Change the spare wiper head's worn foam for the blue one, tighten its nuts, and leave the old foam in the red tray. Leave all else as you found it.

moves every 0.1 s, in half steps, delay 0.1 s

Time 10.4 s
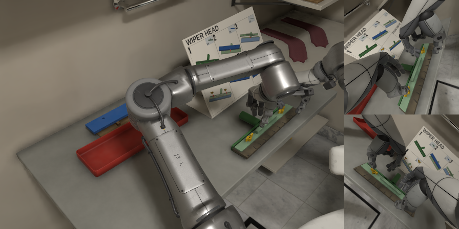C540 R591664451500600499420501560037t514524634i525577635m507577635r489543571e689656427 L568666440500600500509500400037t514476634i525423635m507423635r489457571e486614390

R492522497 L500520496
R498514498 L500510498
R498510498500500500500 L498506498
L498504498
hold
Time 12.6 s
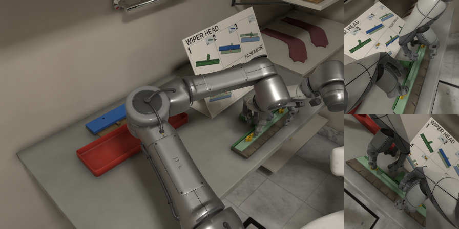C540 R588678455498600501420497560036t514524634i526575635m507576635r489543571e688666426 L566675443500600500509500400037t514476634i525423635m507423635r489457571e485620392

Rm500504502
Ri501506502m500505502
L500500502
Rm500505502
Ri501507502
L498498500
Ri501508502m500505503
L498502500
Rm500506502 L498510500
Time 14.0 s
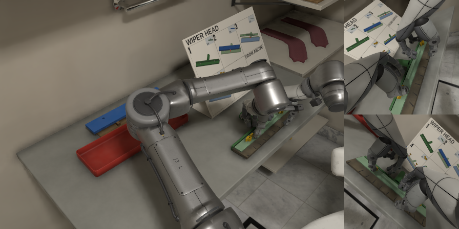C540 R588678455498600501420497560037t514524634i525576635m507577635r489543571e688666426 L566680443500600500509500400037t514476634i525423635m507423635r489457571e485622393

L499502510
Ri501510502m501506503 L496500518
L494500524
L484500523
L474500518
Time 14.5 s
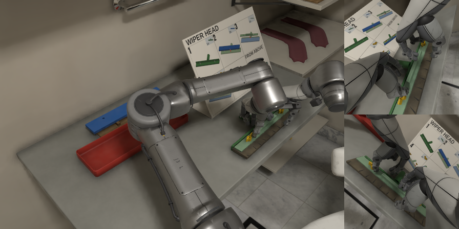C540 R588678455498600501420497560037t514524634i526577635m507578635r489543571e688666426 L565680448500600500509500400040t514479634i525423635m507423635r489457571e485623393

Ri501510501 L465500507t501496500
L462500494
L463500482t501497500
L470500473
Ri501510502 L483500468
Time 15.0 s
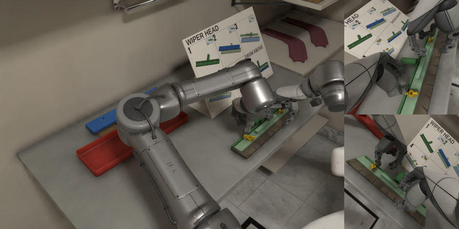C540 R588678455498600502420497560038t514524634i526578635m507578635r489543571e688666426 L557680446500600500509500400033t515471634i525423635m507423635r489457571e478624389

L497500466t499504501
L509500471t499506501
Rm500506502 L520500478t499507501
L529500489t499507500
Ri501510501 L536498501t499507500
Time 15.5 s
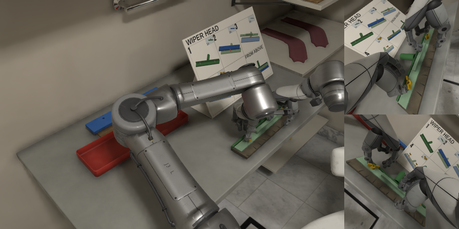C540 R588678455498600501420497560038t514524634i526578636m507578635r489543571e688666426 L559680440500600500509500400037t514475634i525423635m507423635r489457571e478622389

L535498513
L530500523
Ri501509501m500506502 L519500530t500498500
L507500535t501496500
L495500532t501494500
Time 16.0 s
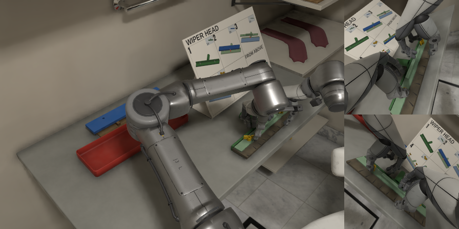C540 R588678455498600501420497560038t514524634i525578636m507578635r489543571e688666426 L566680444499600500509500400044t513483634i525423635m507423635r489457571e484623393

L481500526t501492500
L470500515t501492500
L461500504t501492499
L461498490t501494499
Ri502508501 L464498480
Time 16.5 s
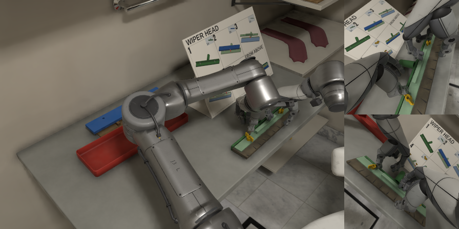C540 R588678455497600501420497560038t514524634i525578636m507578635r489543571e688666426 L560680449500600500509500400035t515474634i525423635m507423635r489457571e482624392

L475500471
L485502466t500503501
L499502468t499505501
L511500471t499507501
L524500480t499508501
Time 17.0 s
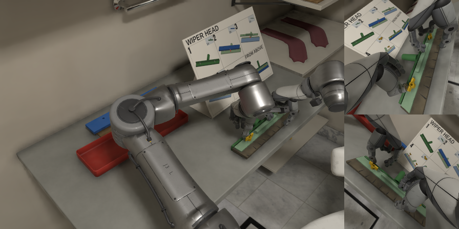C540 R588678455498600501420497560038t514524634i526578635m507578635r489543571e688666426 L556679442500600501509501400031t515470633i525423635m507423635r489457571e476623387

L533500491t499508501
L536500503t499507501
L535500515t499505500
L528500525
Ri501508501 L519500532t500499500
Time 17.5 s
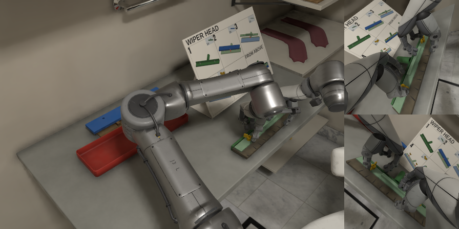C540 R588678455498600501420497560038t514524634i526578635m507578635r489543571e688666426 L564680442499600500509500400043t513482635i525423635m507423635r489457571e482622391

L505498533t501496500
L491498531t501493500
L478500524t501492499
L469500513t502491499
Ri502507501 L462500500t501491499
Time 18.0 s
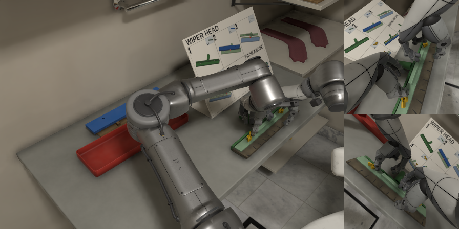C540 R588678455498600502420497560038t514524634i526578635m507578635r489543571e688666426 L563679449500600500509500400040t514479634i525423635m507423635r489457571e483624392

L461500488
L469500485t501497500
Rm500506503
Ri501506502 Lt499503501
Lt499505501
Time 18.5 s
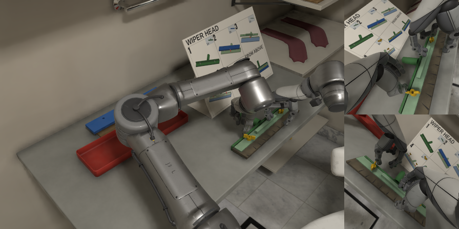C540 R588678455498600502420497560038t514524634i526579635m507578635r489543571e688666426 L557679447500600500509500400031t515470633i525423635m507423635r489457571e478624389

Lt499506501
L495500491t499507500
L490500477
L493500469t499507500
L501500468t499508501
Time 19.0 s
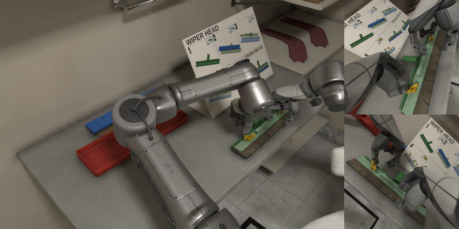C540 R588678455497600501420497560038t514524634i526578636m507577635r489543571e688666426 L556679444500600500509500400034t515473633i525423635m507423635r489457571e477623388

L515500473
L526500482t499507501
L533500495
Ri500506501m501507503 L533500507
Rm501507502 L533500517t500501500
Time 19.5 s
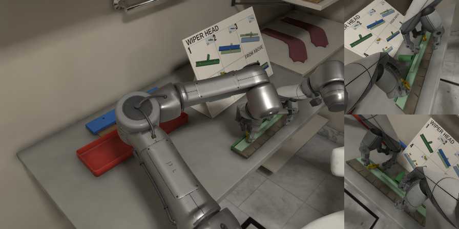C540 R588678455498600501420497560038t514524634i526578636m507577636r489543571e688666426 L562679440500600500509500400043t513481634i525423635m507423635r489457571e481622390

L526500527t500498500
Ri500506500 L513500531t501496500
Rm501507502 L501500534t501494500
L487500529t501493500
Ri500505501 L476500522t501492500
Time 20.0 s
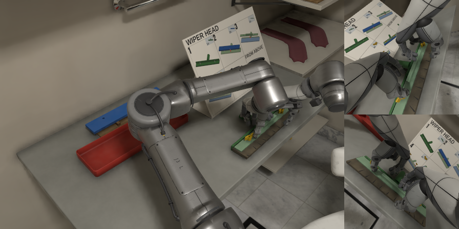C540 R588678455498600501420497560038t514524634i526579635m507578635r489543571e688666426 L565679447499600500509500400044t513482635i525423635m507423635r489457571e485623393

L467500511t501492499
Ri500504501 L462500498t501492499
L463500486t501494499
Rm500506503 L468498475
L479500468t500501500
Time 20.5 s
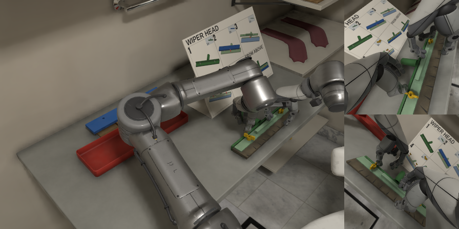C540 R588678455498600501420497560038t514524634i526579635m507578635r489543571e688666426 L557679447500600500509500400031t515470633i525423635m507423635r489457571e478624389

Ri500503502 L489500465t499504500
L503502470t499507501
L516500475t498509501
L530500485t498509501
Rm501506503 L537500495t499508501
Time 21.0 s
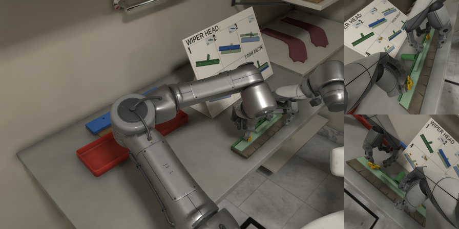C540 R588678455498600501420497560038t514524634i525577636m507578635r489543571e688666426 L558679440500600500509500400034t515473633i525423635m507423635r489457571e477623388

L537500510t499507501
L532500521
L523500528
L513500533t500497500
Ri501504500 L499500532t501495500
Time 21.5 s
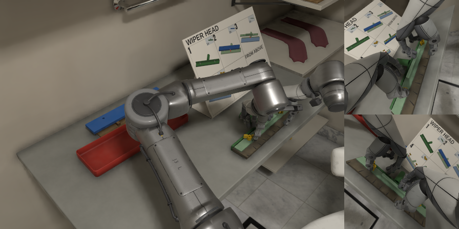C540 R588678455498600502420497560038t514524634i526578636m507578636r489543571e688666426 L566679445499600500509500400045t513484635i525423635m507423635r489457571e485623393

L485500529t501493499
Rm500506502 L474500520t502491499
L465498509t502490499
L462498494t501492499
Ri500504501 L463500482t501495500
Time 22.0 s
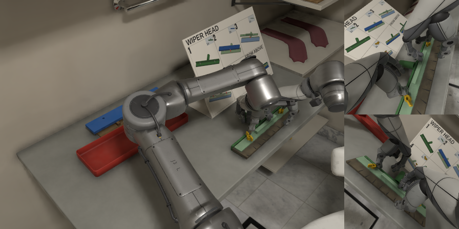C540 R588678455498600502420497560038t514524634i526578635m507578635r489543571e688666426 L560679449500600500509500400035t515473634i525423635m507423635r489457571e481624391

Rm500505503 L470500473
L481500468t500502501
L495500467t499505501
Ri500504501 L507500471t499507501
L520500476t499508501
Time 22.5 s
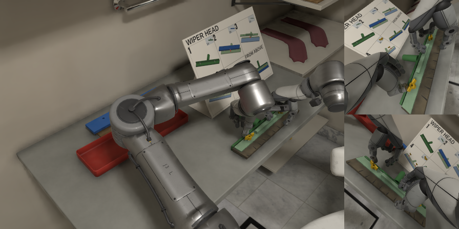C540 R588678455498600502420497560038t514524634i526578635m507578635r489543571e688666426 L556679442500600501509501400030t515469634i525423635m507423635r489457571e476623387

L532502485t498509501
L536500499t499508500
Ri501504501 L537500512t499506500
L530500521
L521500528
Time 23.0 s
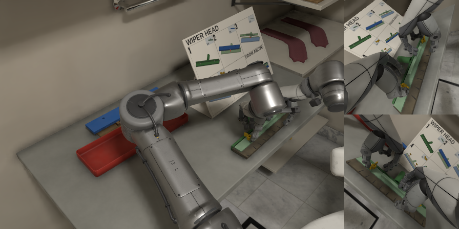C540 R588678455498600502420497560038t514524634i525578635m507578635r489543571e688666426 L564679441500600500509500400042t513481634i525423635m507423635r489457571e481622391

L509498529t500497500
L502500524t501495500
L494500518t501493500
L491500513t501491499
L491500509t502491499
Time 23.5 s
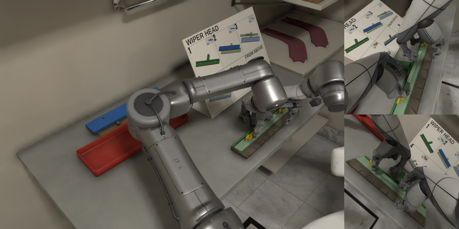C540 R588678455498600502420497560038t514524634i526578635m507578635r489543571e688666426 L565679447499600500509500400043t513482635i525423635m507423635r489457571e485623393

Rm500505503 Lt501495499
Lt500500501
Lt500502500
Lt500502500
L500498496t500501500
L503496492
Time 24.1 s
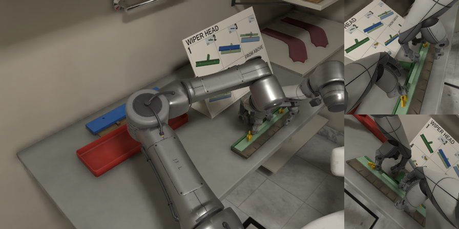C540 R588678455498600502420497560038t514524634i526578635m507578635r489543571e688666426 L564679448500600500509500400038t514476634i525423635m507423635r489457571e484623393

R500518498 L505488492
R500508498 L502482496
R500494500494498495500 L504478498500494500500
R502476504496494496500m500504502 L510478497500484500500
R507468515498484498500i500499500 L520480496500476500500
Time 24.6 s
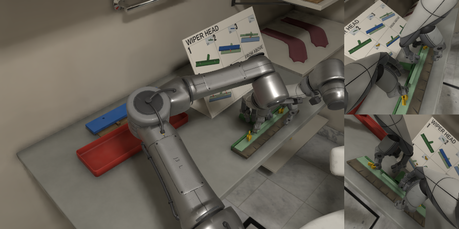C540 R588677455499600500419499559041t514524634i526581636m507581637r489543571e688665427 L565675447500600500512500401038t514476634i525423635m507423635r489457571e485621393

R510474525500474500500i499497499m500498498 L527488495500468500500
R511486533500466500500m500496498 L531496495500464500500
R513494537500462500500 L531500495500462500500
R513498537500462500500i500499500m500498499 L531500495500462500500
R511498535500464500500 L531502495502462502500
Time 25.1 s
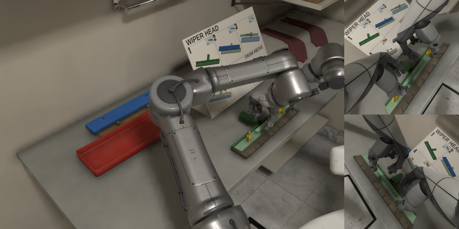C540 R591673464500600499405500532038t514524634i525578635m507578636r489543571e687662427 L574673446501600500544499410038t514476634i525423635m507423635r489457571e501616398

R509498531500466500500 L527510495502466502500
R509500527500472500500 L518524496500476500500
R506502521502478500500 L510530497500486500500
R503506512502486500500 L502530498
R501508506 L498522498
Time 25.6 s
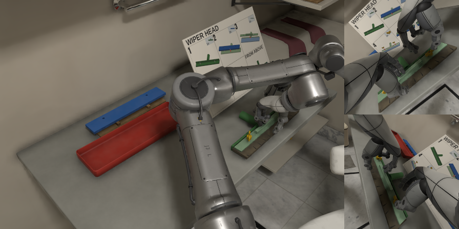C540 R593674471500600499400500509038t514524634i525578635m507578635r489543571e684663429 L578678446500600501561501421037t514476634i525423635m507423635r489457571e511618401

R500510502500498498500 L498522496
R498508500 L498522496i500498501m500499501
hold
Lm500498501
hold
Lm501498502
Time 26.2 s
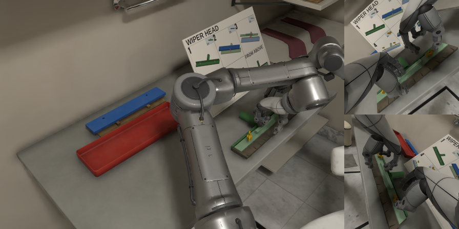C540 R593675471500600500400500508038t514524634i525578635m507578635r489543571e683663429 L578678446499600503561503420037t514476634i525424635m507423634r489457571e511618401

Li500497502
hold
R500500502 L498522498m500497502
Li500496501
hold
R498500500
Lm500496502
R498500500 Li501495501
R498506500
R496512500
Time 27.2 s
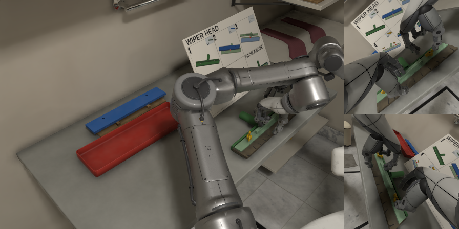C540 R594676471500600500400500509038t514524634i525578635m507578635r489543571e683663429 L578678446499600503561503420037t514476634i525424635m507423635r489457571e511618401

R496518500 Li501495501
R498518500 Lm501496502
R498514500 Li501494501m501495502
R498510500
R497506506 L498522498m500495502
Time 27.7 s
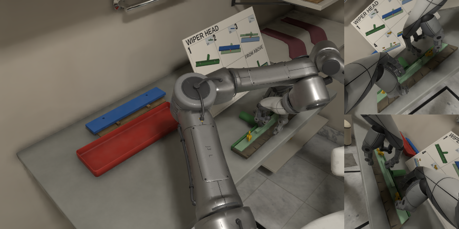C540 R593680472500600500400500509038t514524634i525578635m507578635r489543571e684666428 L578678446499600503561503420037t514476634i526423635m507423635r489457571e511618401

R497502512
R492498519
R484498523 Li501494502
R474500524 Lm500495503
R468500519
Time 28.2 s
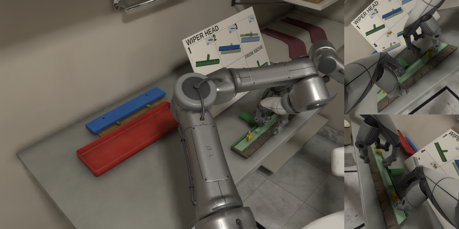C540 R592680475500600499400500509040t514522634i525577635m507578635r489543571e681666430 L578678446499600503561503420038t514476634i526422635m507422635r489457571e511618401

R465500507t501504500
R469498493
R476500480t501505499
R485500470t501506499
R495500465t501506499 Li501493501
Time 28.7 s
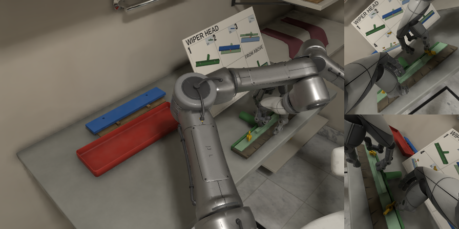C540 R585680476501600499400501508040t514521635i525577635m507578635r489543571e675665432 L578678446499600503561503421038t514476634i526423636m507423635r489457571e511618401

R507498465
R519500468
R527500474
R531500489t500497500
R530500503t499496501
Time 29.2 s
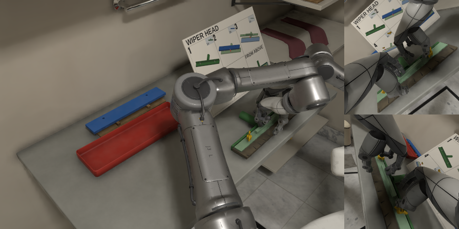C540 R588680467500600500400500508032t515530633i525577635m507578635r489543571e682667429 L578678446499600503560503420038t514476634i526423635m507422635r489457571e511618401

R525500516t499494501 Li501493501
R518502526t499493501
R507502535t499492501
R494500538t499492501
R480500536
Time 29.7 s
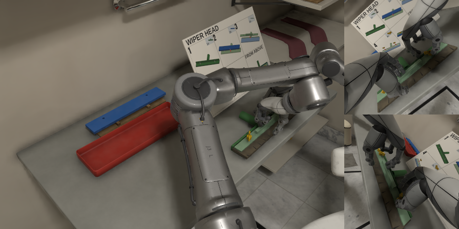C540 R593680472500600499400500509038t514524634i525577635m507578635r489543571e682666429 L578678445499600503560503420038t514476634i526422635m507422635r489457571e512618401

R471500527
R468500515
R466498503t501504500
R469498489t501506500
R476500478t501507499
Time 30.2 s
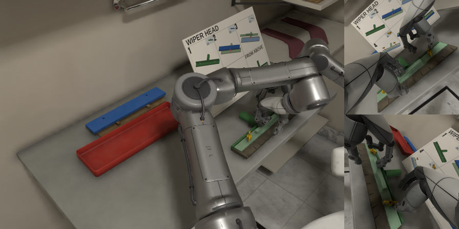C540 R586680477500600499400501509045t513517635i525577635m507578635r489543571e675665432 L578678446498600503561503420038t514476634i526422635m507422635r489457571e512618401

R487500469t501508499
R497500464t501509499
R510498463t501507499
R521500468
R528500481
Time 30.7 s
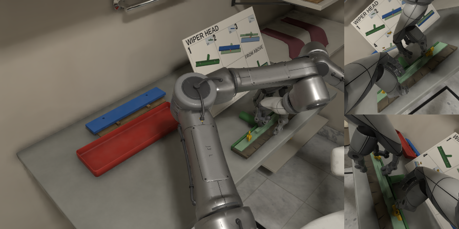C540 R585679469500600500400500508033t515528633i525577635m507578635r489543571e679667430 L578678446499600503560503420038t514476634i526423635m507422635r489457571e512618401

R533500493t500498501
R529500507t499496501
R525500516t499494501
R513502527t499492501
R505502535t498491501
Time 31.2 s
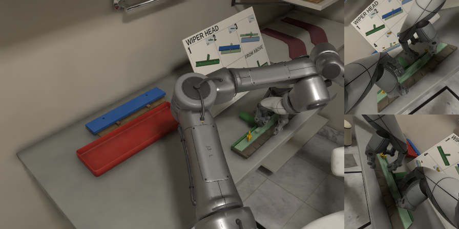C540 R592679469500600500400500508031t515530633i525577635m507578635r489543571e684667428 L578678446499600503560503420038t514476634i526422635m507422635r489457571e512618401

R490500537t499492501
R478500536t499495501 Lm499495503
R469500525
R467500513t500502500
R468498499t501504500
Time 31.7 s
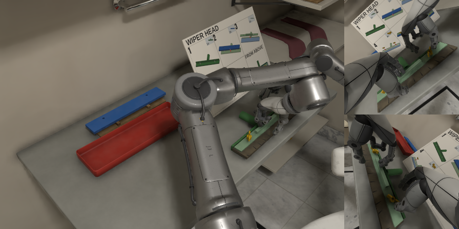C540 R589680477500600499400501509044t513517635i525577635m507578635r489543571e677666432 L578678446498600503560503420038t514476634i525422635m506422635r489457571e512618401

R471500489t501506499
R481500490t501507499 Lm500495503
Rt501509499
Rt501508499
Rt501507499
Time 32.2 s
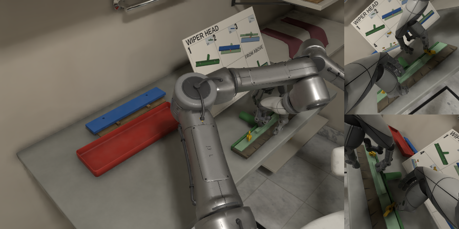C540 R585680476500600500400500508040t514521634i525577635m507578635r489543571e674666432 L578678446499600503560503420038t514476634i525422635m506422635r489457571e512618401

Rt501506499
Lm501495503
hold
R498500498
R495500487t500502500
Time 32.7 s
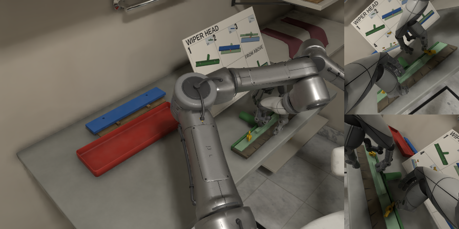C540 R584680476500600500400500508036t515526634i525577635m507578635r489543571e674666432 L578678446498600503560503420038t514476634i526422635m507422635r489457571e512618401

R495500473t500501500
R501500466 Li501493502
R509500465t500501500
R519500470t500499500
R526500478
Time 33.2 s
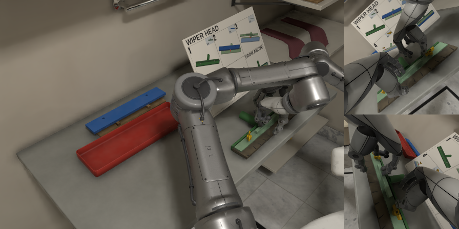C540 R585679470500600500400500508034t515528634i525577635m507578635r489543571e677667431 L578678446499600503560503420038t514476634i526422636m507422636r489457571e512618401

R531500493t499496501
R530500505t499494501
R525500516 Li500493501m500495502
R517500528t499493501 Li500493500
R505500535t499493501
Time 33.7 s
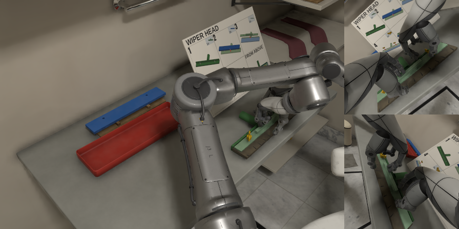C540 R592679469500600500400500509035t515527634i525577635m507578635r489543571e683667428 L578678445499600503560503420038t514476634i526422636m507422636r489457571e511618401

R490500537 Lm500495502
R479500534t499496500
R471500527
R467500513t500502500 Li501494501
R466498499t501504500
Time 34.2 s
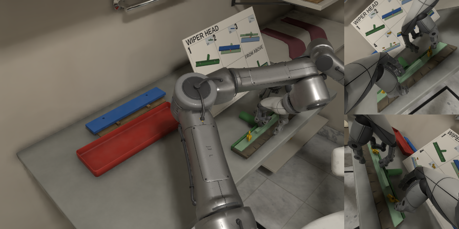C540 R589679477500600499400501509044t513517635i525577635m507578635r489543571e676666432 L578678446498600503560503420039t514476634i526422635m507422635r489457571e512618401

R471498485t501506500
R478500476t501508499
R489500469t502509499
R500500462t502509499 Li501494502
R512500463t501507499
